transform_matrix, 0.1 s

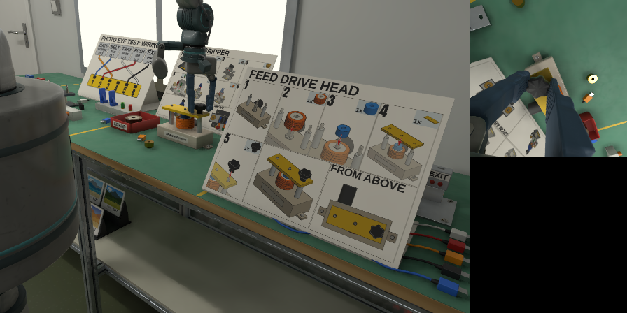R 594 26 115, 0 0 -100, -75 66 0, 34. Base. Camera -149 -643 364, 77 53 -37, 59 -81 6
matrix: -0.660 -0.751 0.001 0.594 -0.751 0.660 0.000 0.026 0.000 -0.001 -1.000 0.115; gripper: 0.034
base: 0.000 0.000 0.000

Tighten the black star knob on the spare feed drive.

matrix: -0.711 -0.703 0.000 0.596 -0.703 0.711 -0.001 0.026 0.001 0.000 -1.000 0.115; gripper: 0.028
